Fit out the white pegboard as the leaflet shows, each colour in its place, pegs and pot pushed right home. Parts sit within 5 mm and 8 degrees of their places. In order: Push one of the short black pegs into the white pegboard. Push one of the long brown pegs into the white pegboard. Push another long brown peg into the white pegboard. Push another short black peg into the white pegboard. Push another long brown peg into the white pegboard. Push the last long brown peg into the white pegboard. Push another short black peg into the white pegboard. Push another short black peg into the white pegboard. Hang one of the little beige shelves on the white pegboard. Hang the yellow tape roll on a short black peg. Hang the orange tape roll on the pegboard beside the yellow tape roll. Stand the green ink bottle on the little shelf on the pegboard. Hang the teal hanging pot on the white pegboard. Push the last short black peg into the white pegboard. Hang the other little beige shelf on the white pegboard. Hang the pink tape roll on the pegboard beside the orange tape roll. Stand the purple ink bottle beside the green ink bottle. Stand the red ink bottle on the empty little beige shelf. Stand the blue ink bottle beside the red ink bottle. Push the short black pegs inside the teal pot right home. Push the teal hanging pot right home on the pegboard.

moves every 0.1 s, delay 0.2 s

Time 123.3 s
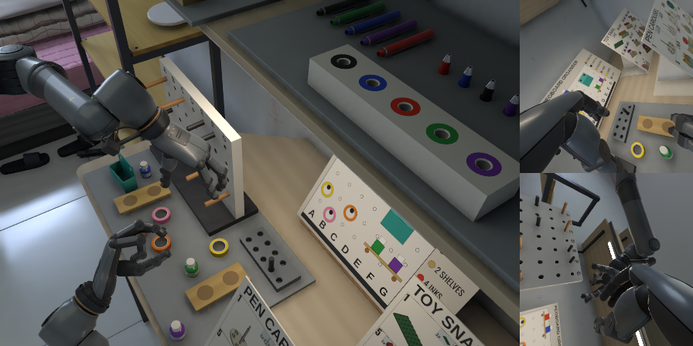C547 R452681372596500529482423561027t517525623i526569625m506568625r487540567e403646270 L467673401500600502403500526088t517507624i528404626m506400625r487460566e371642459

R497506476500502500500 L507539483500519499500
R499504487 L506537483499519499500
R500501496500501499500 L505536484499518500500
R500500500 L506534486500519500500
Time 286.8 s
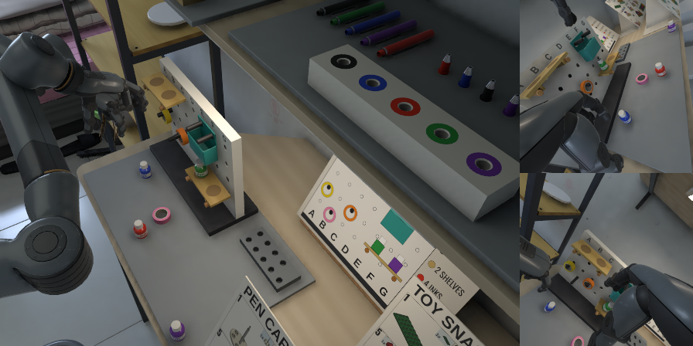C547 R425653438506600502578494562096t517487622i529602625m506607625r487540567e427638339 L407696474501600501403501525033t517487623i527419625m506456574r487460566e304607491

R517481454499495501500e502498456 L535516459500508499500
R517481454499495501500e499500457 L534515459500508499500
R516482455499495501500e497497459 L534514458500507499500
R516484455499495501500e494498457 L531517459500507499500
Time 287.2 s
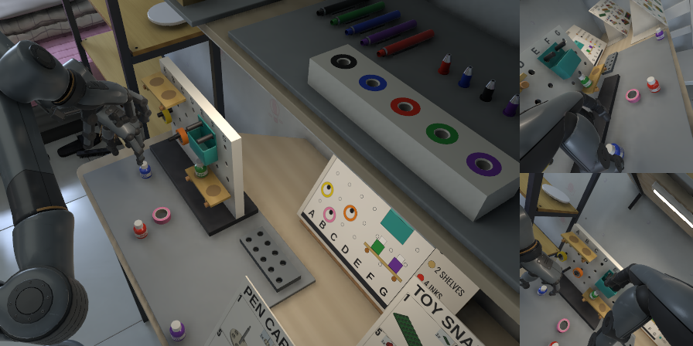C547 R432645419504600502573495568096t517487622i529602625m506607625r487540567e429637319 L422703455501600501407501537039t517491623i527416625m506456575r487460567e326608490

R517481456499495501500e492498459 L530516461500509499500
R518481456499495501500 L528516463499509498500
R517482455499495501500 L524518468500509499500
R517480455499495501500 L518515478500507499500
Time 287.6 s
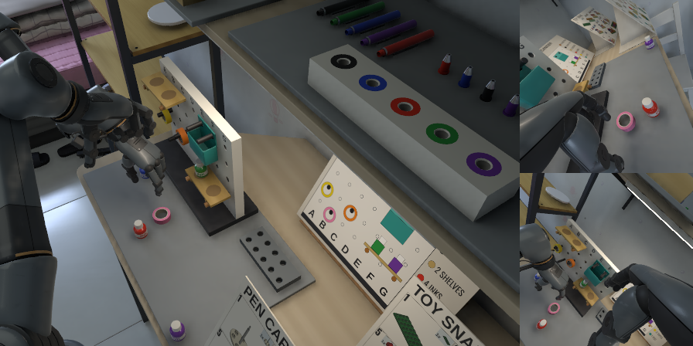C547 R438638402503600502568496573096t517487622i529602625m506607625r487540567e426636305 L433709440501600500412501547039t517491623i527416625m506456575r487460567e341613486

R516482455499495501500 L511513488500505499500
R515482455500495501500 L504508496
R514481456500495501500
R513482457499496500500
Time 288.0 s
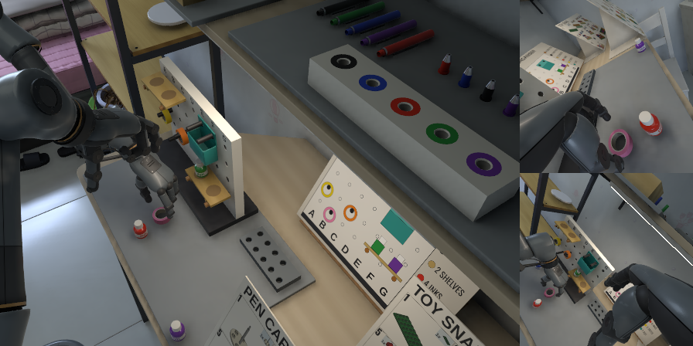C547 R446630379502600502562497579096t517487622i529602625m506607625r487540567e418635287 L440716430502600500416502555039t517491623i527416625m506456575r487460567e353618479

R513484460499497500500
R511487469499498501500
R508491478
R503495490
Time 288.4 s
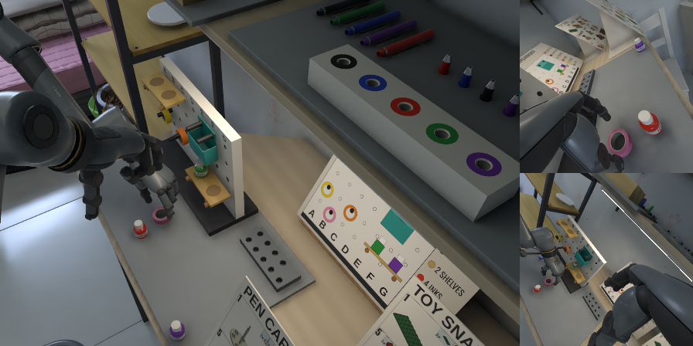C547 R451622362501600502557498582096t517487622i529603625m506607625r487540567e412634278 L440716431502600500416502555039t517491623i527416625m506456575r487460567e353618480

hold
hold
R500500500
L500501500
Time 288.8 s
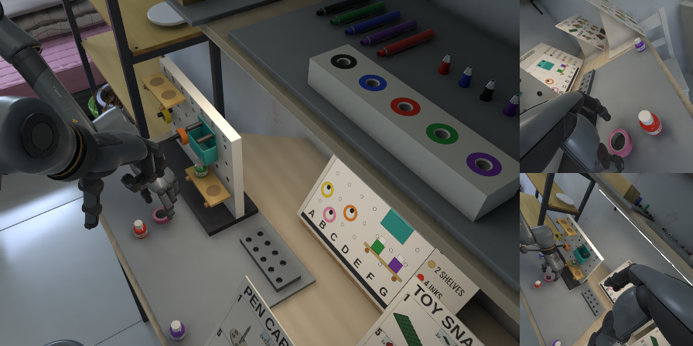C547 R451621360501600502557498582096t517487622i529603625m506607625r487540567e412634278 L440716431502600500416502555039t517491623i527416625m506456575r487460567e353619480

L500507501
L500514502
L500516502
L500515501
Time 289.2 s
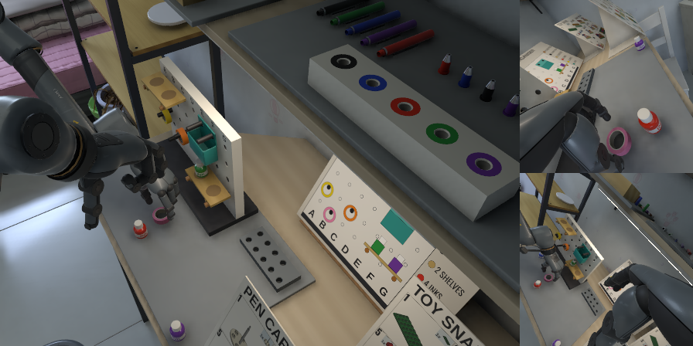C547 R452621359501600501557499582096t517487622i529603625m506607625r487540567e412634278 L440719431502600500416502555039t517491623i527416625m506456575r487460567e353621480

L500509500
L500503499500500499500
L499500500
hold
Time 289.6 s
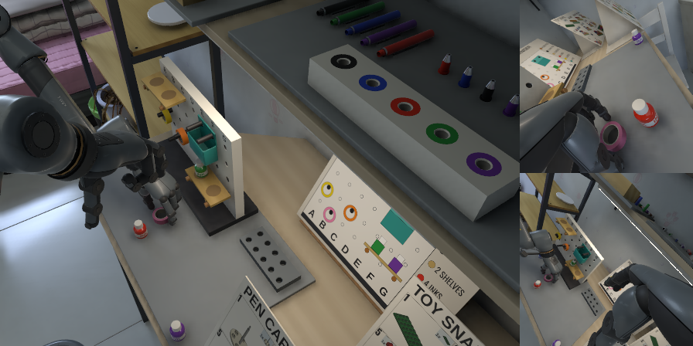C547 R452621359501600501557499582096t517487622i529603625m506607625r487540567e412634278 L440723431503600500416502555039t517491623i527416625m506456575r487460567e353625481

hold
Lt500496500i500502500
Lt500494500i500505500
hold
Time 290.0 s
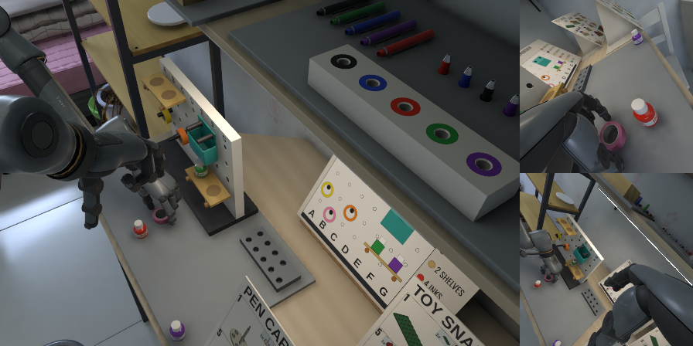C547 R451621360501600501557499582096t517487622i529603625m506607625r487540567e412634278 L440723432503600500416503555039t517491623i527416625m506456575r487460567e353626481

Lt500496500i500505500
Li500505500
Lt500498500i500505500
Lt500497500i500505500
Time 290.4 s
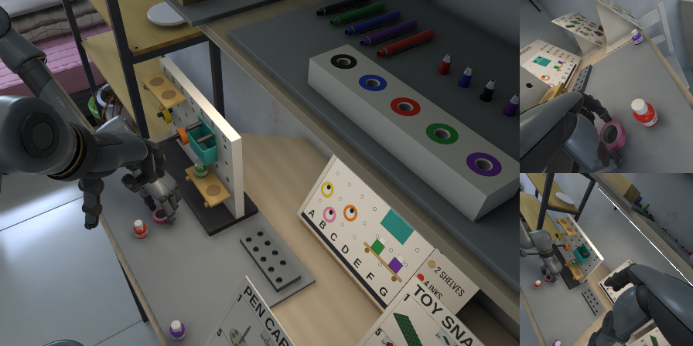C547 R452621359501600501557499582096t517487622i529603624m506607625r487540567e412634278 L440723432503600500416503555029t517485623i526422625m506456575r487460567e353626481

Lt500496500i500505500
Li500505500
Lt500499500i500502499
Lt500494499i499507498m500500499r500500498
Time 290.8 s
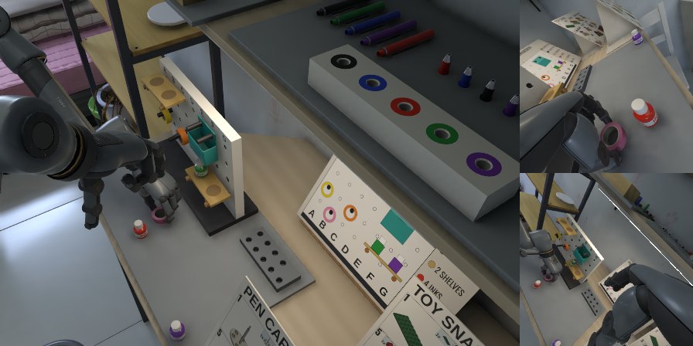C547 R452621359501600501557499582096t517487622i529603624m506607625r487540567e412634278 L440723432503600500416503555025t517483623i526427625m506456575r487460567e353626481

Lt501489498i499511497m500500497r500500497
L500499500t501487498i499512497
L500493500t502487498i499513497m500500497r500500497
L500488501502501498500m500500497r500500497
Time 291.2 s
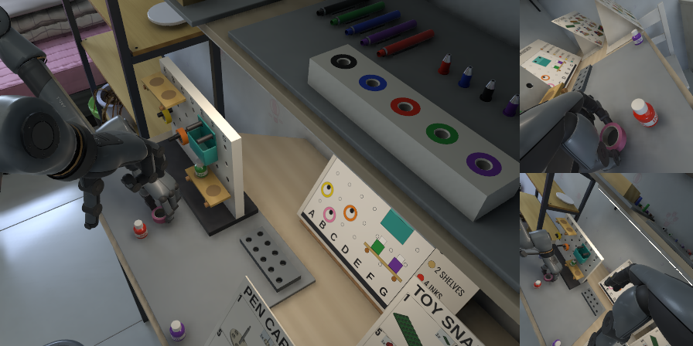C547 R452621360501600501557499582096t517487622i529603624m506607625r487540567e412634278 L440723432503600500416503555023t516482623i526428624m506456572r487460565e353625481

L499488503506503496500m500500497r500500497
L497491505509504494500i499512498m500500497r500500497
L496492507512505492500
L496493510514506490500m500500497r500500497
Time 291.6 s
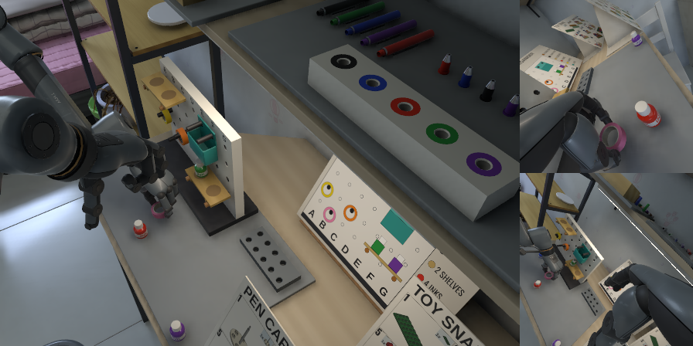C547 R452621359501600501557499582096t517487622i529603624m506607625r487540567e412634278 L440718433509599508419503558023t516482623i526428624m506456569r487460561e350625483

L495493511514507490500
L494494512514507490500
L494494514514507490500m500500497r500499498
L494495515514507490500
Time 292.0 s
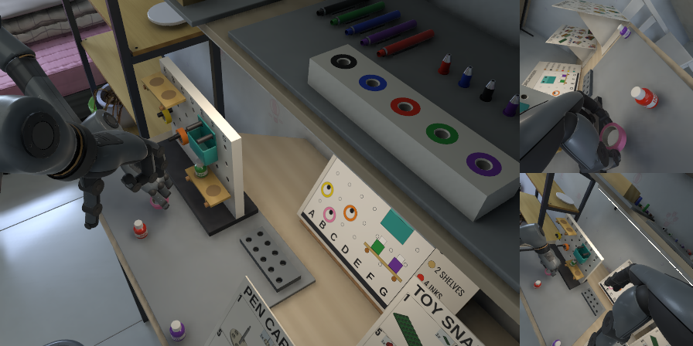C547 R452621360501600501557499582096t517487622i529603624m506607625r487540567e412634278 L438715438523594524424502565023t516482623i526428625m506456566r487460559e344628487

L494496516514507490500
L494496516514506490500m500499499r500498499
L494497518514506490500
L494497518514507490500
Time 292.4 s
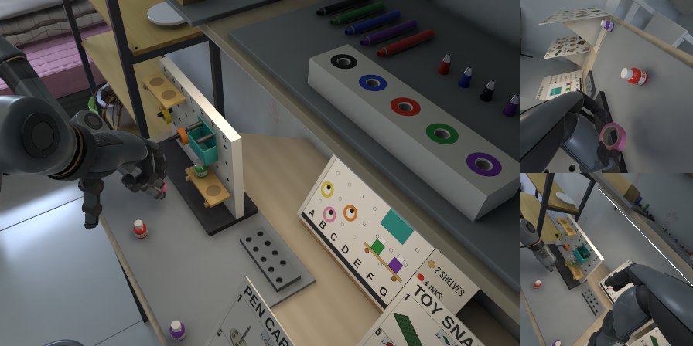C547 R452621360501600501557499582096t517487622i529604624m506607625r487540567e412634278 L436712446542580542432498573023t516482623i526428625m506456564r487458557e335633491

L494496518514507490500
L494497519515507490500e484506504
L495497519514506490500
L496497519514506490500
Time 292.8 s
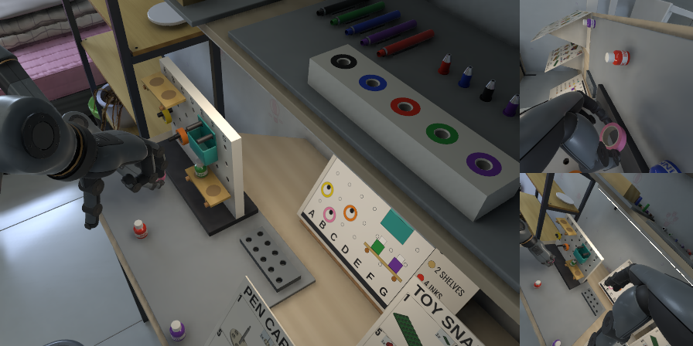C547 R452621359501600501557499582096t517487622i529604624m506607625r487540567e412634278 L435710453556565551438492578024t516482623i526428625m506455563r486457556e329636493

L496497520515507490500
L496497518514507490500
L497498518514506490500
L498498518514507490500
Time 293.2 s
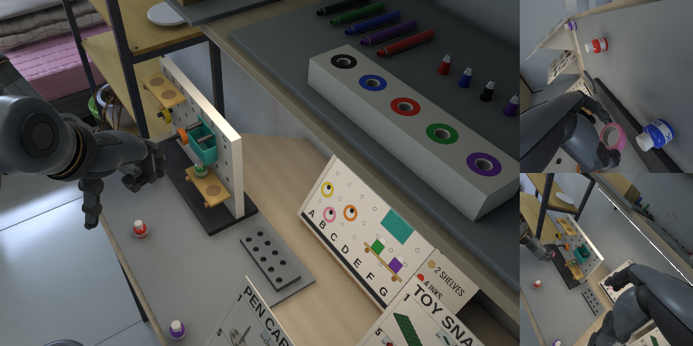C547 R452621359501600501557499582096t517487622i529604624m506607625r487540567e411633277 L433708462570543557444484581024t516482623i526428625m506455563r486457556e321639495

L499499517514507490500
L499500515514506490500e491508500
L500500513514506491500
L502500512513506491500
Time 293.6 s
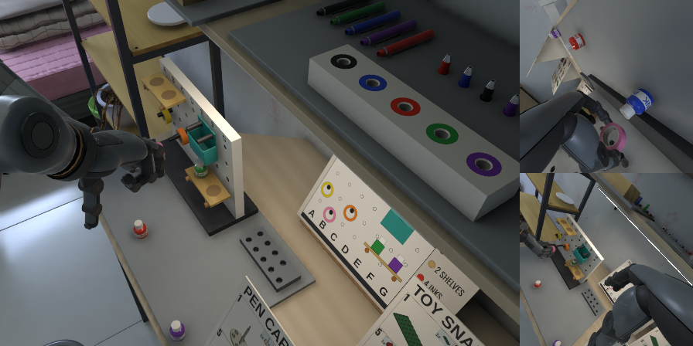C547 R451621360501600501557499582096t517487622i529604624m506607625r487540567e411633277 L433706469580520556449475582024t516482623i526428625m506455563r486457556e314644495

L503501510509505493500
L504500508506503496500
L503500504
hold
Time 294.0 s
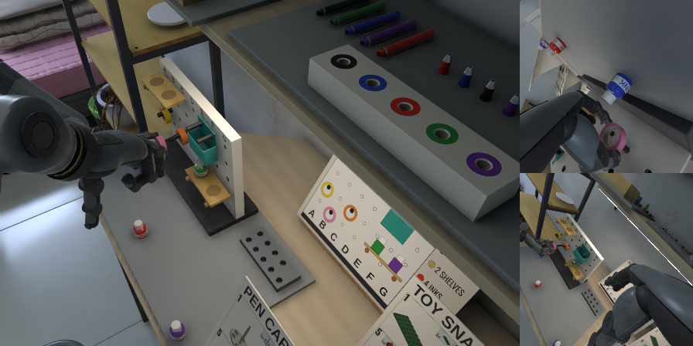C547 R452621360501600501557499582096t517487622i529604624m506607625r487540567e412633278 L434706475586501551452466581024t516482623i526428625m506455563r486457556e313647495

L500499500500500500500
L500499500t504487498i499513497
L501500501
L507500504
L514499507
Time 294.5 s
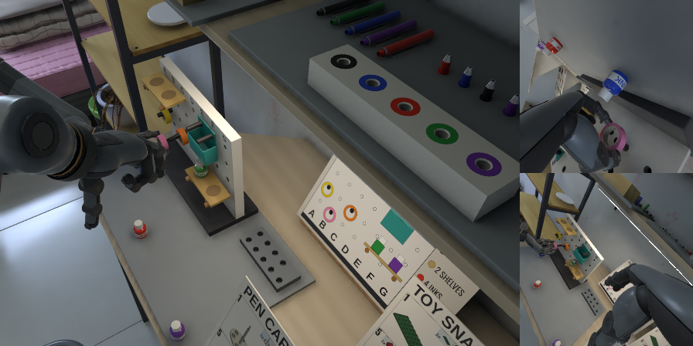C547 R452621359501600501557499582096t517487622i529604624m506607625r487540567e412633278 L435706475586500551452466581024t517482623i526428625m506455563r486457556e313647495

L517499509
L517500510
L512504508t501487498
L506506503500501500500
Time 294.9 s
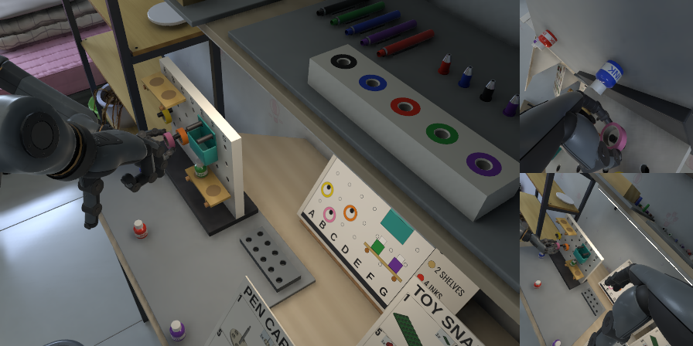C547 R452621360501600501557499582096t517487622i529605624m506607625r487540567e412633278 L440705477586500551452466581024t518482623i526428625m506455563r486457556e316648494

L501504501
L500501500
hold
hold
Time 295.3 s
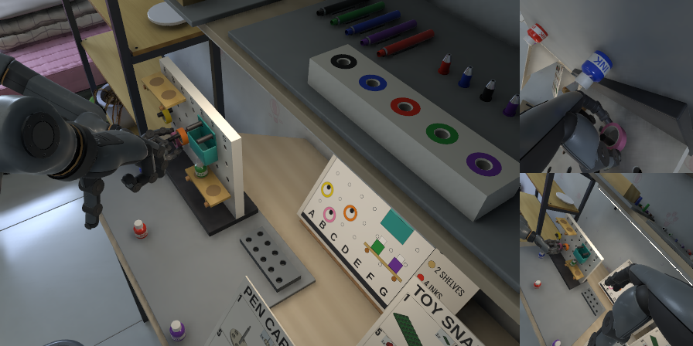C547 R452621360501600501557499582096t517487622i529605624m506607625r487540567e412633278 L443707480587500550453466581024t517482623i526428625m506455563r486457556e320648494

Lt502490499i499509498
Lt501497500i500503500
Lt500501500i500499500
Lt500501500i500499500
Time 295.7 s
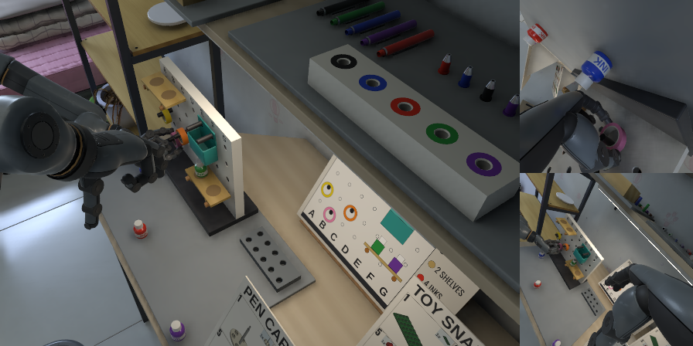C547 R452621359501600501557499582096t517487622i529605624m506607625r487540567e412633278 L443707480587500550453466581024t517482623i526428625m506455563r486457556e320648494

Lt500502500i500498500
Lt500502500i500498500
Lt501505500i501493500m500500502r500501502
Lt501506500i501492500m500501506r500501505
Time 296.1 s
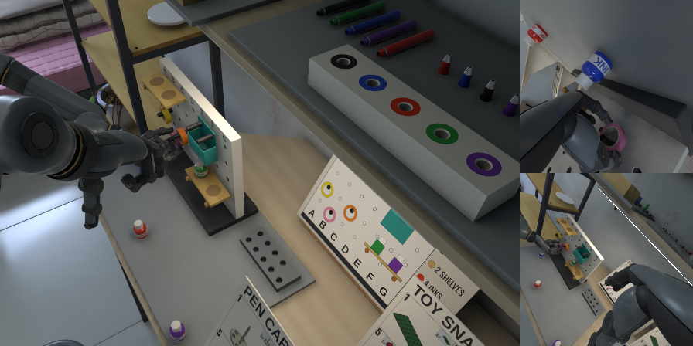C547 R452621359501600501557499582096t517487622i529605624m506607625r487540567e412633278 L443707480586500550453466581027t516485623i526426625m506455563r486457556e320648494

Lt500504500m500500506r500501505
Lt500501500m500500506r500501505
L498500499m500500506r500501505
L491500495r500501505
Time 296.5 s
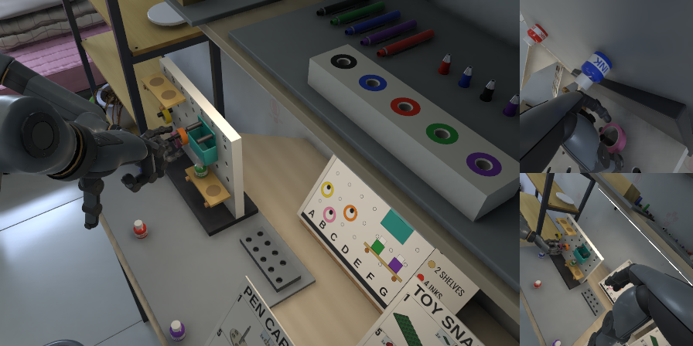C547 R452621360501600501557499582096t517487622i529605624m506607625r487540567e412633278 L443707480586500550453466581036t517490623i527419625m506456569r487458561e320648494

L484500490m500501503
L482499486
L483499483499500500500m500500501
L489499477496500501500
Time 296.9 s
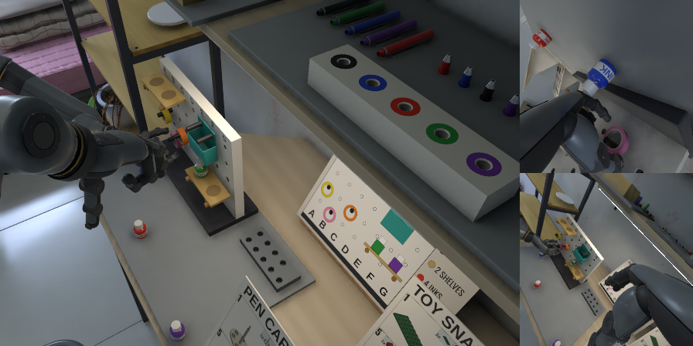C547 R452621360501600501557499582096t517487622i529605624m506607625r487540567e412633278 L439708477586500550453466581036t517489623i527418625m506456574r487459566e315649494

L496498470493501503500e502500500
L502498460491501504500
L505497454491501504500
L506498449491501503500
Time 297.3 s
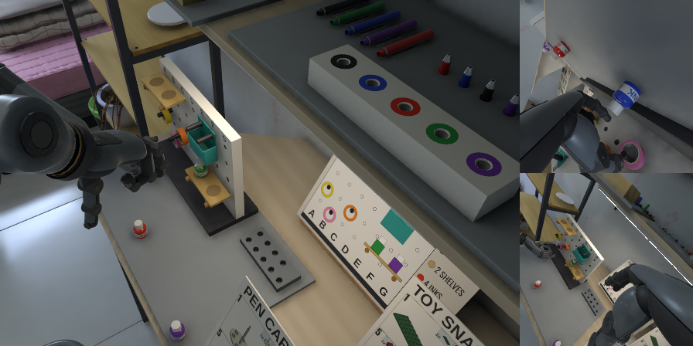C547 R451621360501600501557499582096t517487622i529605624m506607625r487540567e412634278 L435707465587507549454471584036t517489623i527418625m506456575r487459566e315650494

L507499448491501503500e525511493
L507500447491501503500e529509492
L507499447492501503500
L508498447493501503500
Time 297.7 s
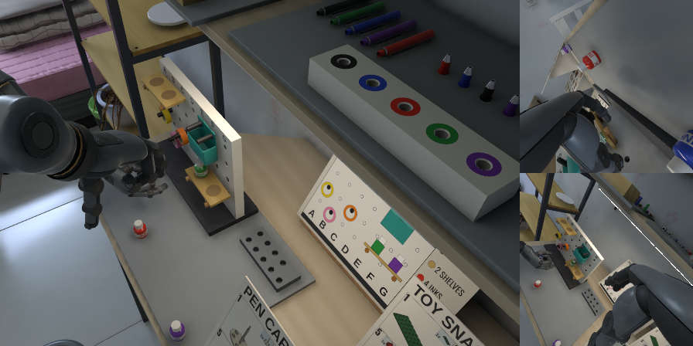C547 R451621359501600501557499582096t517487622i529605624m506607625r487540567e412634278 L438707443587518546457480588036t517489623i527418625m506456575r487459566e325654491

L508497447493501503500
L508497447492501503500e532510482
L508497449493501503500e532509480
L509497448493501503500e531511477
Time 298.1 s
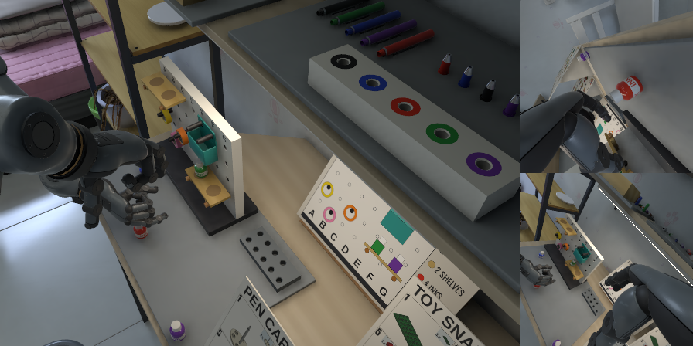C547 R452621359501600501557499582096t517487622i529605624m506607625r487540567e412634278 L441707420586527543459488590036t517489623i527418625m506456575r487459566e339660484

L509498448492501503500e530513474
L510498448492501503500e529513471
L510498449493501503500e526512470
L510497448492501503500e525511467
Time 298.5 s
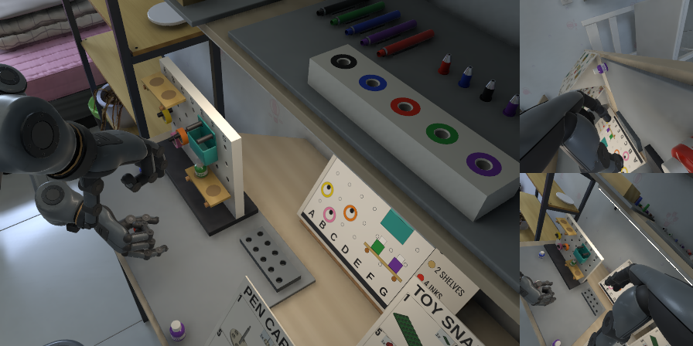C547 R452621359501600501557499582096t517487622i529605624m506607625r487540567e412634278 L445706397585536538460497592036t517489623i527418625m506456575r487459566e352665473

L511498449491501503500e522510466
L511500450491502503500e519511465
L510502451491502504500e516510465
L509503457490502504500e511510468
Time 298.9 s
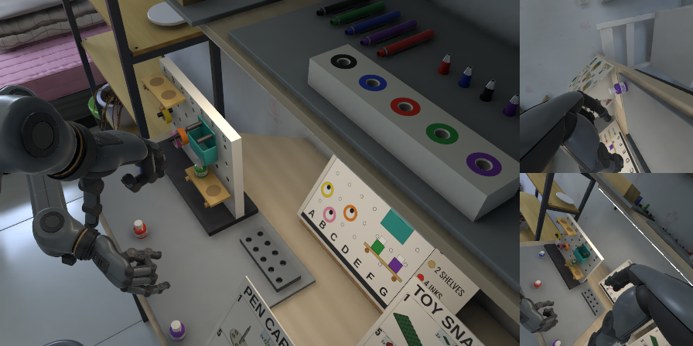C547 R452621359501600501557499582096t517487622i529605624m506607625r487540567e412634278 L449706374584544533461506592036t517489623i527418625m506456575r487459566e362670457

L509503464490502503500e507510472
L507507475492501503500e503509479
L505508485495501502500
L502505494
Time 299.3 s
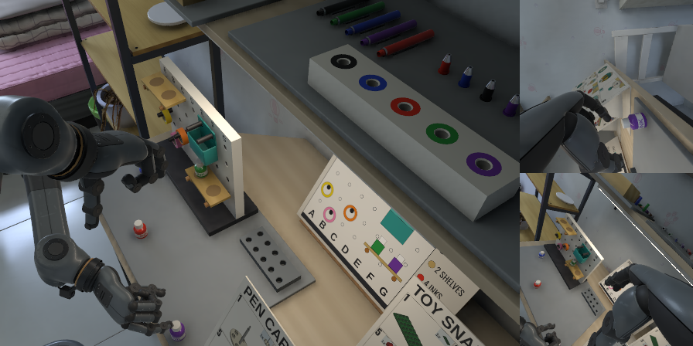C547 R452621359501600501557499582096t517487622i529605624m506607625r487540567e412634278 L453707357582552525463515591036t517489623i527418625m506456575r487459566e365673447

hold
L500500501
hold
L500501500t500497500i500503500
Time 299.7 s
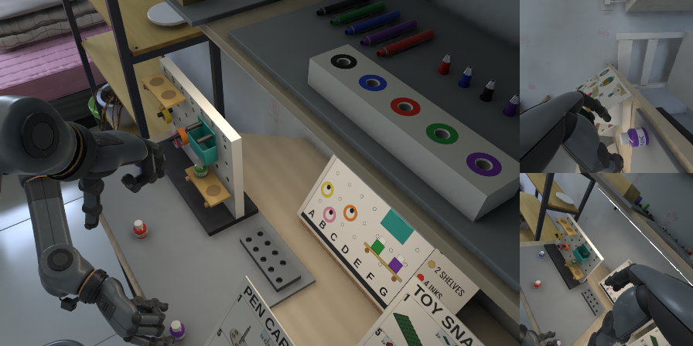C547 R452621359501600501557499582096t517487622i529605624m506607625r487540567e412634278 L454710353581554522463519591036t517489623i527418625m506456575r487459566e365675443

L502508501499500500500
L503516502t500488500i499512499m500500498r500500499
L504520503t500497500i500503500m500501500r500500501
L504520502t500492499i499509499m500500499r500500499
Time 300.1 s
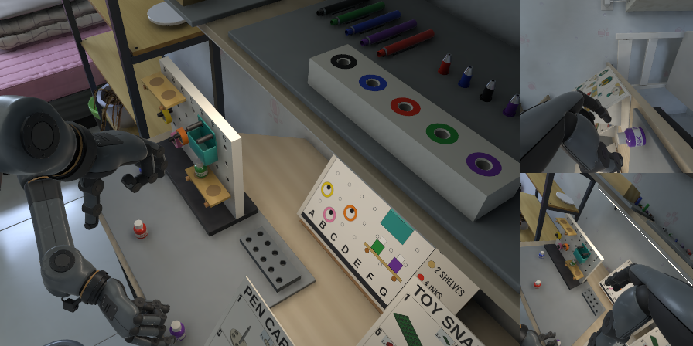C547 R452621359501600501557499582096t517487622i529605624m506607625r487540567e412634278 L455713354581555522463519591030t517485623i526422625m506456574r487459566e364677442

L504518501t500503500i501497500m500500501r500500501
L504515501
L502509500
hold
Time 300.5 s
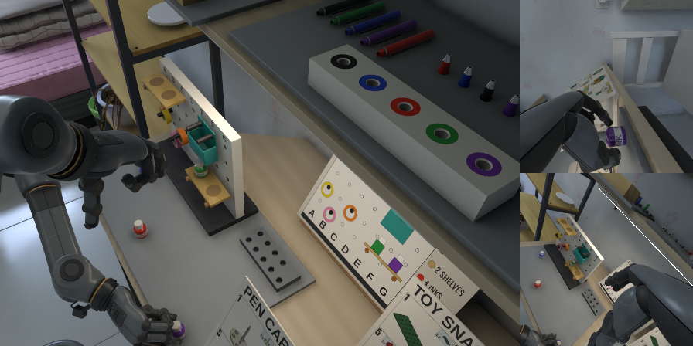C547 R452621359501600501557499582096t517487622i529605624m506607625r487540567e412634278 L457721354581555522463519591025t517483623i526425625m506456574r487459567e362680440

hold
L500500501500499500500
hold
hold
Lt500496500i500502500
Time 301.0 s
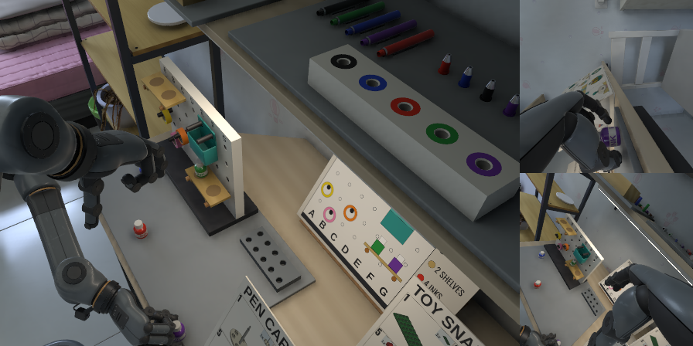C547 R452621359501600501557499582096t517487622i529605624m506607625r487540567e412634278 L457722354581555522462519591028t517484623i526424625m506456575r487459567e362681439

Lt500494500i500504500
hold
Lt500496500i500504500
Lt500496500i500504500
Li500504500
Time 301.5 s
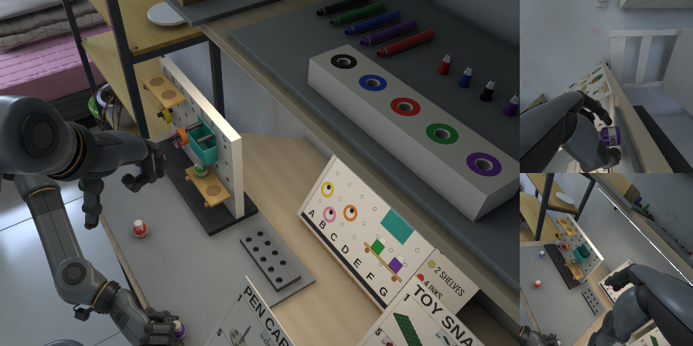C547 R452621359501600501557499582096t517487622i529605624m506607625r487540567e412634278 L457722354581555522462519590021t517479623i526427625m506456575r487459567e362681439

Lt500496500i500504500
Lt500496500i500504500
Lt500496500i500504500
Lt500499500i500501500
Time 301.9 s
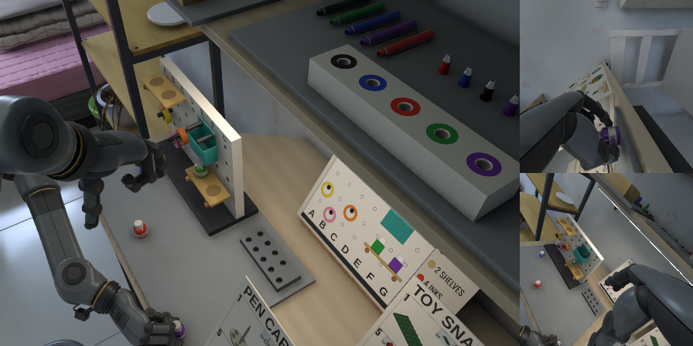C547 R452621359501600501557499582096t517487622i529605624m506607625r487540567e412634278 L457722354581555522462519590015t517475624i525432625m506456575r487459567e362681439

Lt500494498i499506498m500500498r500500498
Lt501489497i499510497m500500497r500500497
L500498500t501488497i499511497
L500492502t502488497i499512497m500500497r500500497e504493505
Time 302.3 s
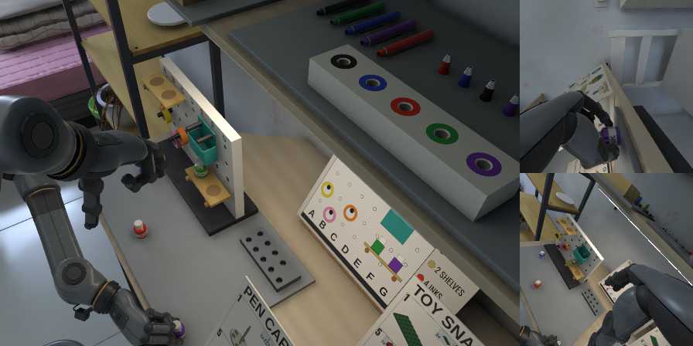C547 R452621359501600501557499582096t517487622i529605624m506607625r487540567e412634278 L457722354581555522462519590013t517474623i525433625m506456574r487459566e362681439

L500485506500498500500m500500497r500500497
L502481516500495500500t502488497m500500497
L504480527500493499500m500500497r500500497
L506479536500491499500
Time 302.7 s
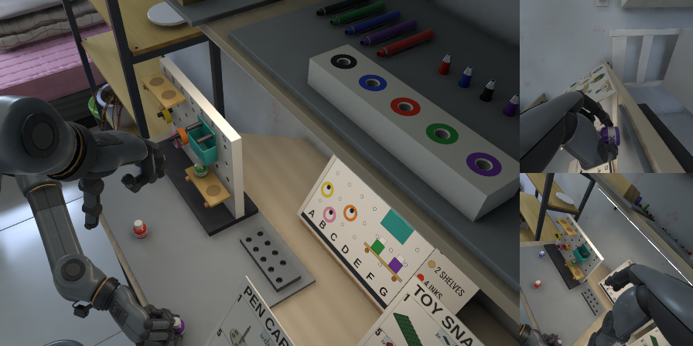C547 R452621359501600501557499582096t517487622i529605624m506607625r487540567e412634278 L457718356580555524460519590012t516473623i525434625m506456570r487459562e363678442

L507479544501490499500m500500497r500500497
L508479548501490499500e495489527
L508480551500491499500t503488498m500500497r500499498e493488528
L508482551500492499500e491488527
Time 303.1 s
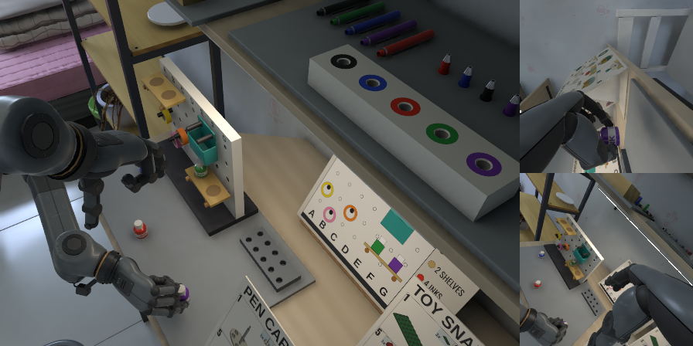C547 R452621359501600501557499582096t517487622i529605624m506607625r487540567e412634278 L460709374577554534449520584012t516473623i525434625m506456567r487459559e361674453

L508483550501492499500e491489524
L508483551501491499500t503488497m500499499r500499499e490489523
L508482550500491499500e490489521
L508483550500491499500e490489519
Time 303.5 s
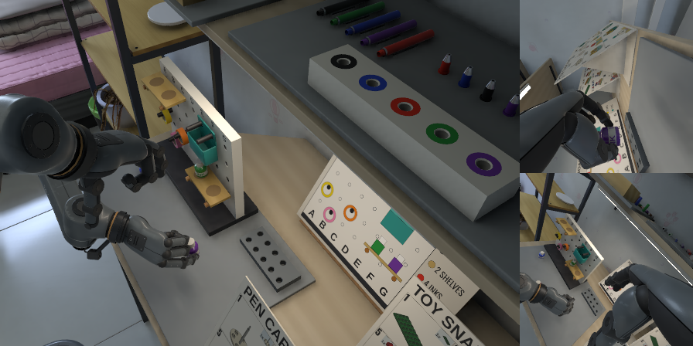C547 R452621360501600501557499582096t517487622i529605624m506607625r487540567e412634278 L463701396573552544439520577012t516473624i525434625m506456564r487458558e357669464

L508486548501491499500e492490516
L509489544501490499500
L509492539500490499500
L508498529500492499500
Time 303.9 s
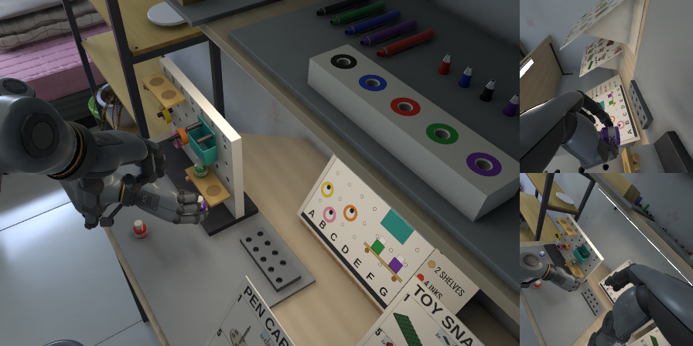C547 R452621360501600501557499582096t517487622i529605624m506607625r487540567e412634278 L467694418567551554430521568012t516473623i525433625m506455564r486458557e354665471

L507502519500495499500
L504502509
hold
hold
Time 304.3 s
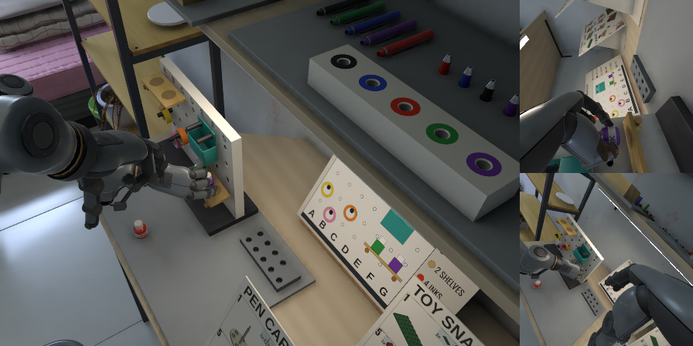C547 R452621360501600501557499582096t517487622i529605624m506607625r487540567e412634278 L470693430562551560423522561012t516473623i525433625m506455564r486458557e353665472

hold
L502503501
L505507502499500500500
L505508502
L504507502499500499500
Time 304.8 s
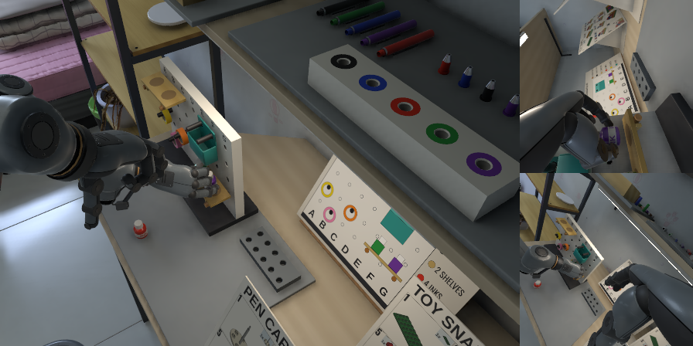C547 R451621359501600501557499582096t517487622i529605624m506607625r487540567e412634278 L471694430562550560423522561012t516473623i525433625m506455564r486458557e353666472

L502506501
L501505500
L500503499
hold
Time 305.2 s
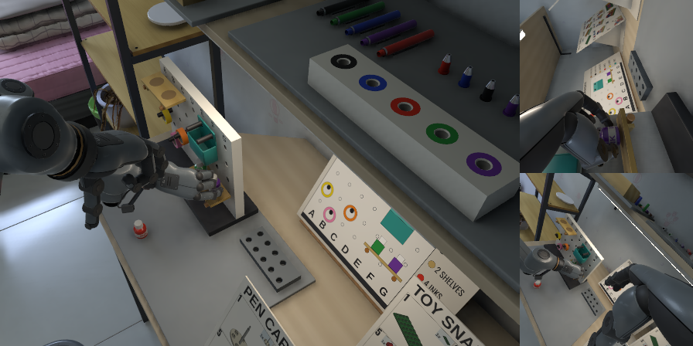C547 R452621359501600501557499582096t517487622i529605624m506607625r487540567e412634278 L473697431562551560424523560012t516473623i525433625m506455564r486458557e353668470

hold
Lt502494499i500506499
Lt500501500i500501500
Li500499500
Lt500502500i500499500
Lt500502500i500498500
Lt500503500i500497500
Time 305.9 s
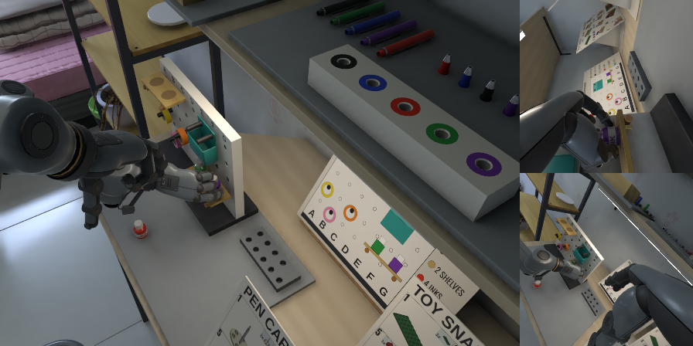C547 R452621359501600501557499582096t517487622i529605624m506607625r487540567e412634278 L473698431562551559424523560015t516475624i525432625m506455564r486458557e353668470

Lt501509500i501491500m500501504r500501504
Li501493500m500500506r500501505
L499499500m500500506r500501505
Lm500500506r500501505
